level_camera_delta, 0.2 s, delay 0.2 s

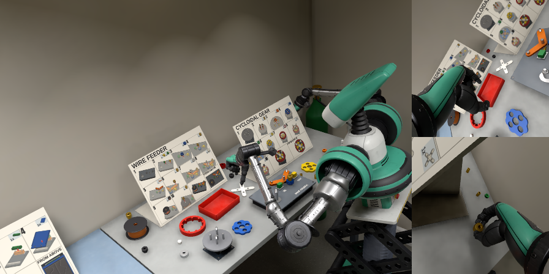R 334 1126 2087, 0 100 0, -100 0 5, 15, tips 15 32 123, 24 62 125, 6 62 124, -10 40 61, -21 40 55. L 18 963 1413, -16 98 6, 25 10 -96, 33, tips 15 -14 124, 15 -79 126, 7 -44 74, -10 -41 66, -21 -39 59. Base. Camera 1169, -6 48 88, 99 12 0

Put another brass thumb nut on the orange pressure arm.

R530435518499484505485t502517495i498489497m500491497r500501496l500501497 L500500500500500500501t500500501i500500500m500499499r500500500l500500500 B500500500
